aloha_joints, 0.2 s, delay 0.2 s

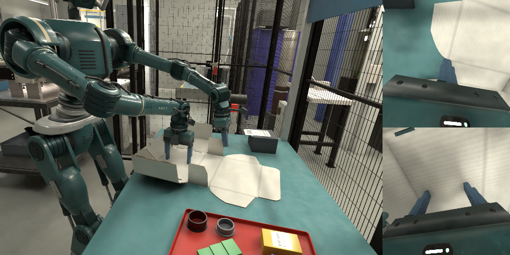R joints 68 7 -94 73 71 -77 -20, 458 18 15, 0 0 -100, 100 -1 0, 81. L joints 74 18 -89 55 72 -70 41, 623 138 63, 20 1 -98, 1 -100 -1, 0. Torso joints 434. Base. Camera 760 -748 442, -30 89 -34, 94 33 5
[1.300, 0.308, -1.553, 0.967, 1.250, -1.224, 0.723, 0.00, 1.191, 0.126, -1.644, 1.281, 1.241, -1.351, -0.354, 0.74, 0.434, 0.000, 0.000, 0.000]

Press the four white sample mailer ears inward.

[1.315, 0.442, -1.551, 1.255, 1.215, -1.288, 0.873, 0.01, 1.175, 0.121, -1.653, 1.258, 1.238, -1.335, -0.371, 0.74, 0.433, 0.000, 0.000, 0.000]
